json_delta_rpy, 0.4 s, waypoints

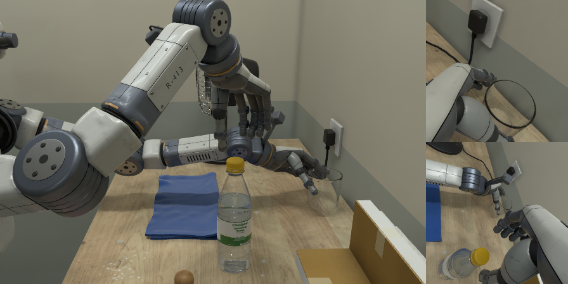R 537 -1 1140, 3 1 -100, 59 81 3, 61, tips 15 9 125, 21 85 126, 4 85 126, -12 86 122, -27 88 109. L 762 220 951, 71 -38 -59, -48 -88 0, 96, tips 16 12 123, 21 -105 125, 4 -106 125, -12 -107 122, -28 -104 102. Camera 479 -645 1351, 3 94 -33, 100 -3 0

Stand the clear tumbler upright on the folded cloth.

{"right": {"position": {"x": -0.2, "y": 0.3, "z": 0.6}, "rotation": {"roll": -0.2, "pitch": -0.6, "yaw": 0.5}, "grip": 0.64, "thumb": {"thumb_x": 0.1, "thumb_y": -0.1, "thumb_z": -0.9}, "index": {"index_x": 0.0, "index_y": 0.7, "index_z": 0.4}, "middle": {"middle_x": 0.0, "middle_y": 0.2, "middle_z": 0.0}, "ring": {"ring_x": -0.1, "ring_y": 0.3, "ring_z": 0.0}}, "left": {"position": {"x": 10.8, "y": -6.3, "z": -8.6}, "rotation": {"roll": -0.1, "pitch": -0.2, "yaw": 0.3}, "thumb": {"thumb_x": -0.1, "thumb_y": 0.1, "thumb_z": 0.7}, "index": {"index_x": -0.2, "index_y": -0.4, "index_z": -0.1}, "middle": {"middle_x": -0.1, "middle_y": 0.2, "middle_z": 0.0}, "ring": {"ring_x": 0.0, "ring_y": -0.2, "ring_z": -0.1}, "little": {"little_x": -0.1, "little_y": 0.3, "little_z": 0.5}}}
